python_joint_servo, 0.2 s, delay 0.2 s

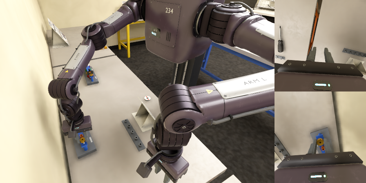R joints 72 -2 -99 39 -71 -5 62, 565 -20 99, 0 0 -100, 94 -35 0, 23. L joints 87 69 -102 106 -76 -5 126, 430 344 211, 0 0 -100, 0 -100 0, 28. Torso joints 875. Base. Camera 630 475 699, -49 -63 -60, -79 61 0
right.servo_j([1.254, -0.033, -1.723, 0.674, -1.231, -0.093, 1.075])
right.gripper.move(0.023)
left.servo_j([1.522, 1.208, -1.778, 1.844, -1.326, -0.088, 2.195])
left.gripper.move(0.028)
torso.move(0.875)
base.move(0.000, 0.000, 0.000)

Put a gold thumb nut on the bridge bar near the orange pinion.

right.servo_j([1.251, -0.039, -1.725, 0.662, -1.227, -0.091, 1.069])
right.gripper.move(0.000)
